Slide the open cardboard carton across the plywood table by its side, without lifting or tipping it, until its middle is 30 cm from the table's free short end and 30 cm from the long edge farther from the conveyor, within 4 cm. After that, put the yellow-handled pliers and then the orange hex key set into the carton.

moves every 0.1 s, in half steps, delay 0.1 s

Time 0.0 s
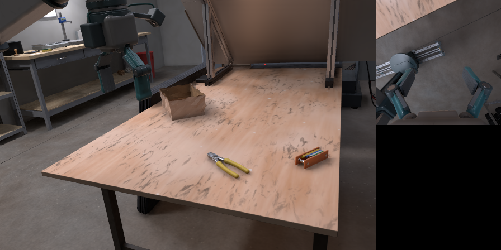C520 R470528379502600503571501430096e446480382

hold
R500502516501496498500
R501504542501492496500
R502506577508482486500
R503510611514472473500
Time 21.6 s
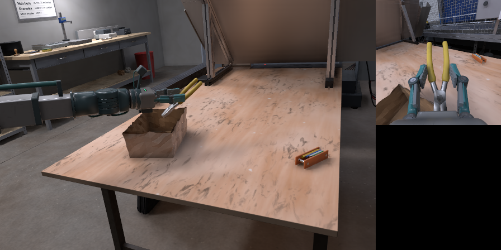C520 R484560494591509540539507408048e409552461

R447504548471440509500
R448506546470442512500
R453510543467444516500
R456512540464444517500
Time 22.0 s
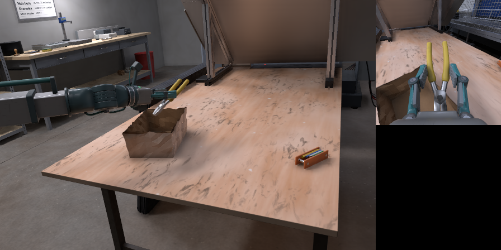C520 R473561504568526569572494431048e411546457

R459514536463448521500
R462514533461450522500
R462518531458454526500
R464522532457458528500
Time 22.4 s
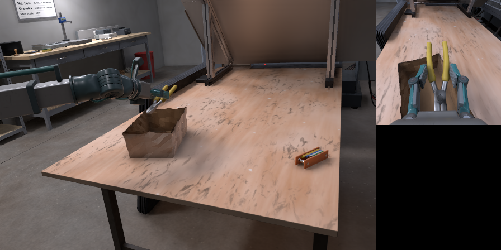C520 R467564509544547577589492454048e419537459

R465534530460464526500
R465548530466470524500
R475568524477480516500
R487586517489490509500
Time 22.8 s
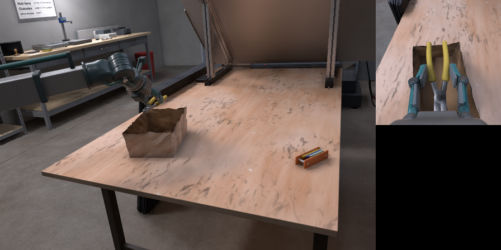C520 R460571514519569570597498475048e426534467

R497598512
R501602511
R502600509
R502592509
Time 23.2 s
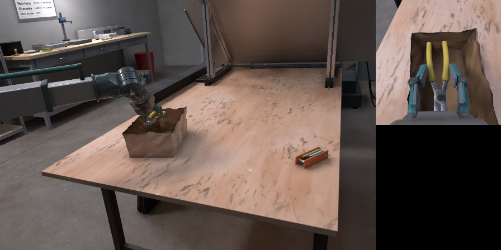C520 R459590517515571569598500478048e427548469

R502578507
R502562507
R501542504
R501526502
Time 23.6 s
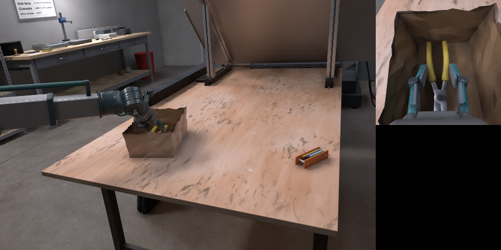C520 R460601518516571569598500478048e428558470

R500512500
R500506500500500500515
R500502500500500500513
R500498500
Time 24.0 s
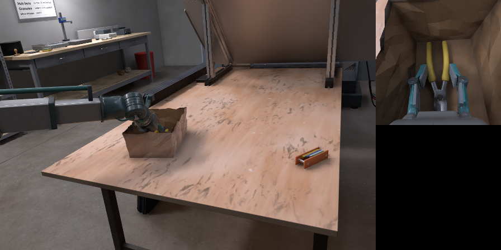C520 R460604518516571569598500478054e428560470

hold
hold
hold
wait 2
R500476500
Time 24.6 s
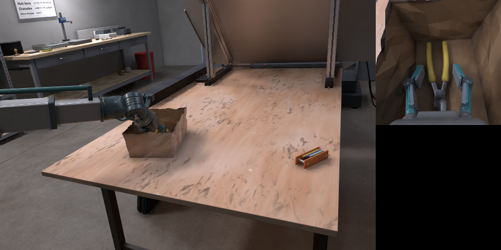C520 R460603518516571568598500478061e428560470

R500446500
R500404500
R505374497
R531370484501506498500
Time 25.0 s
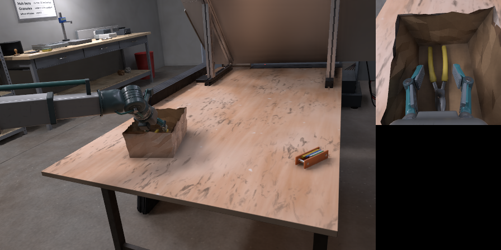C520 R460590518516571568598500478061e428548470

R563384466504514495500
R601416449504522493500
R625446437504530493500
R640470429504532493500
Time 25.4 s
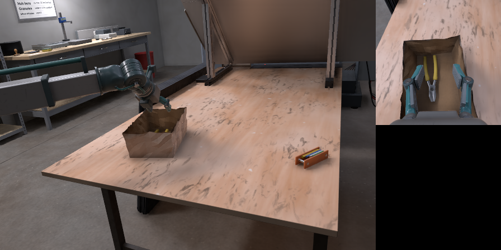C520 R474573511526570567594497467061e436535465

R643482425505534495500
R644490423505532495500
R644496423505530497507
R645500424503530497500
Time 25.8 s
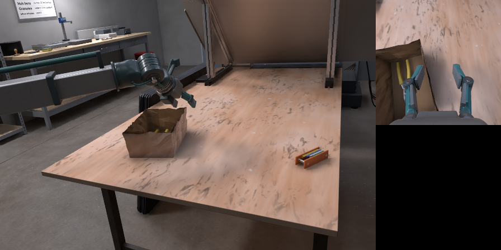C520 R499571498539567563586496450061e452534456

R646504422502528499500
R644508423502528499500
R644512423502526499500
R642516423502526499500
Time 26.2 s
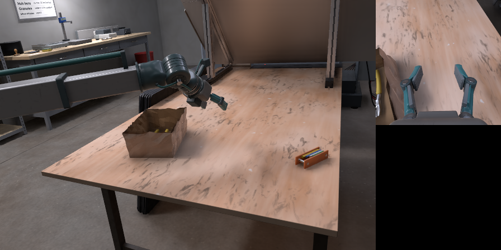C520 R524572485550566557577497436068e471535448

R642518423503526497500
R642522423503526497500
R641524425504524499500
R641528427504524499500
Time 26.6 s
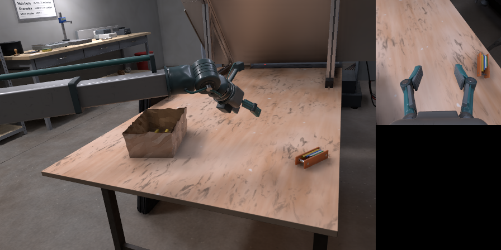C520 R548576471558564550567498426068e490539440

R639532426504524499500
R627538431502522499500
R617540437502518499500
R597540448502514501500
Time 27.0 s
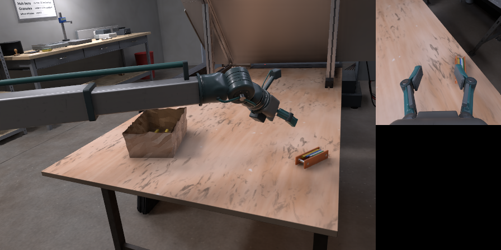C520 R571582459564563544557499418068e509546432

R581538456502510501500
R559536468
R539528478
R520518489
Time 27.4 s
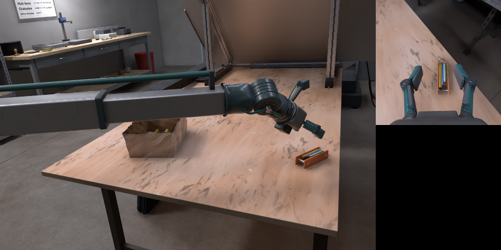C520 R583588453566563542553500415068e520551428

R507506496
hold
hold
hold
R499514502499502502500
